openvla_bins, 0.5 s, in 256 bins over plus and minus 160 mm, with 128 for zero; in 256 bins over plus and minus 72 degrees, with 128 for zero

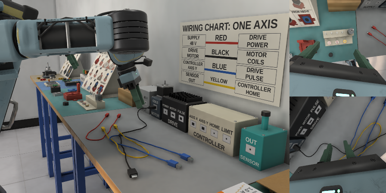R -17 25 963, 34 93 16, -15 22 -96, 37. L -358 -160 1363, 42 87 27, 18 22 -96, 110. Base. Camera 350, 0 -98 -22

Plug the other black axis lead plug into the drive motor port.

125 144 55 127 163 136 86 128 128 128 128 128 128 255 128 128 128
